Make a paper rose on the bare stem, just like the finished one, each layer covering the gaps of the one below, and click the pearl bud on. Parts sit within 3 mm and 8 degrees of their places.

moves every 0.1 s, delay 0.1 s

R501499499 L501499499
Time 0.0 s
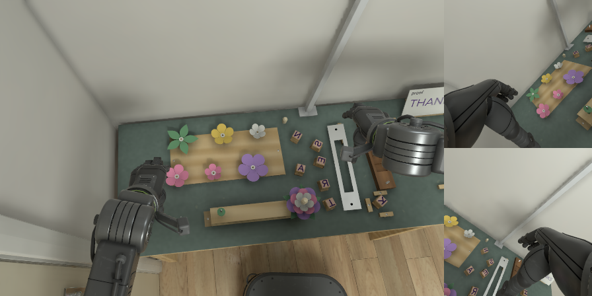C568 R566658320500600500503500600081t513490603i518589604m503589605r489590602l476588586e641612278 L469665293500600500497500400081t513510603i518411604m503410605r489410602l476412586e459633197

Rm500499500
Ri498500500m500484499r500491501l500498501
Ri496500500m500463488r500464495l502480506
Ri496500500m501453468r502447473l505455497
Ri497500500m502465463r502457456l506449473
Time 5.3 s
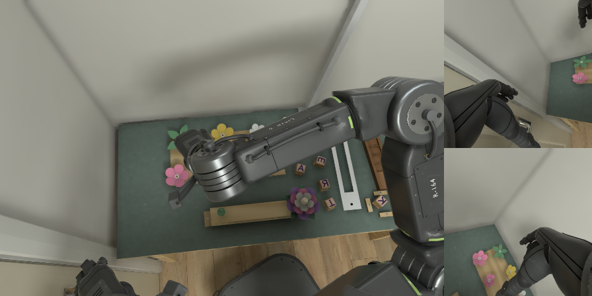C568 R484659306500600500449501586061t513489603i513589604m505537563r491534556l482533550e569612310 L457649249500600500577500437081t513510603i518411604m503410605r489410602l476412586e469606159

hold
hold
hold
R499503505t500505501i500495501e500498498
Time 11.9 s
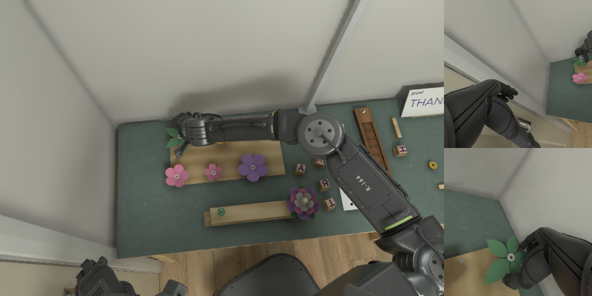C568 R469733354500600500437500577028t513511605i512567606m505537558r492534552l482534547e554663321 L458649250500600500577500437081t513510603i518411604m503410605r489410602l476412586e468606159

R502488500
hold
hold
R501499499
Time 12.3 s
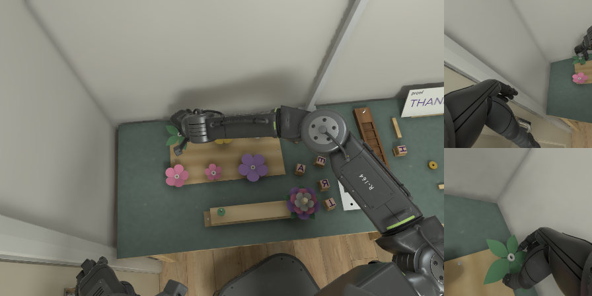C568 R470730355500600500437500577028t513511605i512567606m505537558r492534552l482534547e555660322 L458649250500600500577500437081t513510603i518411604m503410605r489410602l476412586e468606159

hold
R501498499
R502492498
R504484496499500500500e504488502
R508473490e511479505
R513464483499499501500e516469507
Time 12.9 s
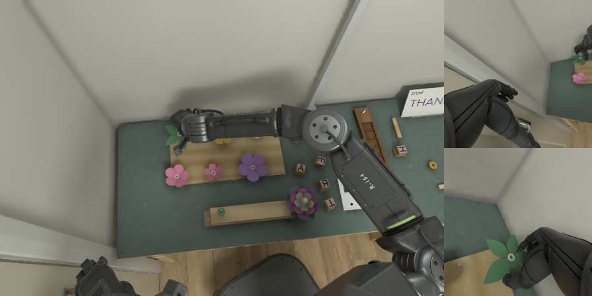C568 R470728354500600500437500577028t513511605i512567606m505537558r492534552l482534547e556659322 L458649250500600500577500437081t513510603i518411604m503410605r489410602l476412586e468606159

R519461473499499501500
R523460465498498501500
R527463458498498501500
R528467453498498501500
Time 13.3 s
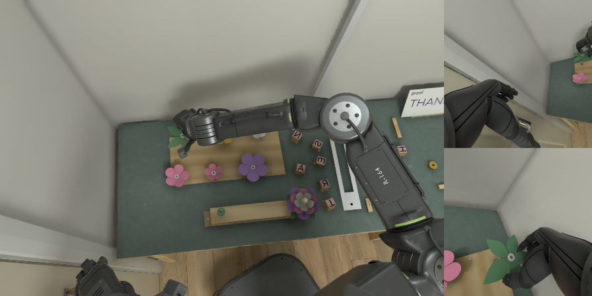C568 R475715346499600499436500577028t513511605i512567606m505537558r492534552l482534547e563647325 L458649250500600500577500437081t513510603i518411604m503410605r489410602l476412586e468606159

R530473450498499501500e526472502
R532477450498499501500e525475501
R534483450498499501500e524478500
R536487449498498501500t499504499i501496499e523483500
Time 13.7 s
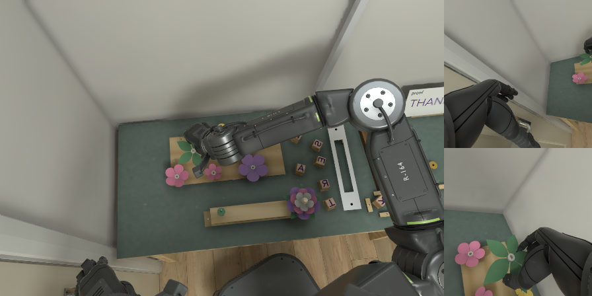C568 R484705330497600497435500576028t513511605i512567606m505537558r492534552l482534547e573638326 L458649250500600500577500437081t513510603i518411604m503410605r489410602l476412586e468606159

R538491449497498500500e521486500
R538493449497498500500e518489500
R536496453e514491500
R532500458498499501500e510495500
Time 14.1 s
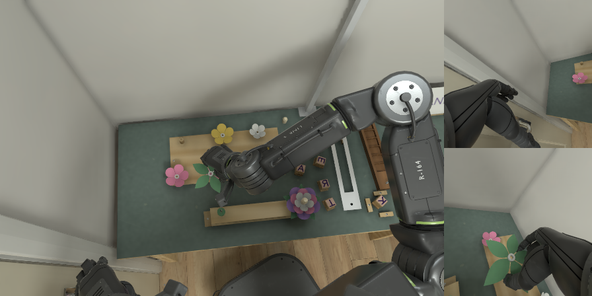C568 R496702312495600495433500574027t512512604i513566605m505537558r492534552l482534547e580632326 L458649250500600500577500437081t513510603i518411604m503410605r489410602l476412586e468606159

R526504466
R519508473
R511510483499499500500
R505510492
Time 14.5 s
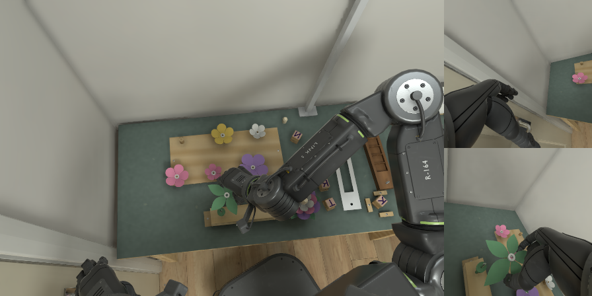C568 R505702300494600494433500574027t512512604i513566605m505537558r492534552l482534547e582631326 L458649250500600500577500437081t513510603i518411604m503410605r489410602l476412586e468606159

R502507497t501504500i500497500
R502503499
hold
hold
